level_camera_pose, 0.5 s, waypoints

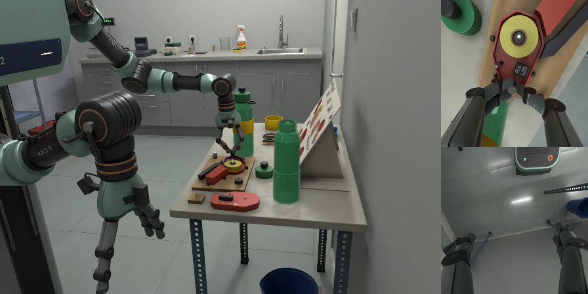R -167 373 499, 0 100 0, 37 0 93, 126, tips 0 -75 146, 12 74 147, -12 74 147. L 15 475 1226, 6 100 1, -100 6 -5, 5, tips 0 11 146, 12 -9 146, -12 -12 146. Base. Camera 536, -2 36 93, 100 5 0
R458593375500600500537500593126t500500500i500500500m500500500 L504619557506600501400506495005t500500500i500500500m500500500 B500500500

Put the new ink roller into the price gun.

L504620557506600501400506495000t500493497i500504498m500508497
